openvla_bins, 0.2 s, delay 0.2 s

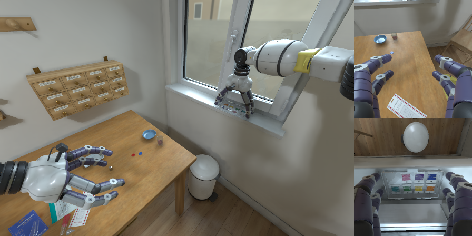R 393 -79 973, 6 77 63, -71 -41 57, 202, tips 30 -117 235, 29 117 235, -29 117 234, -29 -117 235. L -269 216 555, 65 23 73, 58 48 -66, 136, tips 29 81 235, 29 -80 235, -29 -80 235, -29 81 235. Camera 645, 0 -81 -59

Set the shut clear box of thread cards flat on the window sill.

112 120 103 128 128 128 255 128 128 128 128 128 128 128 128 128 128 128 128 128 128 128 128 128 128 172 128 128 128 128 128 128 128 128 128 128 128 128
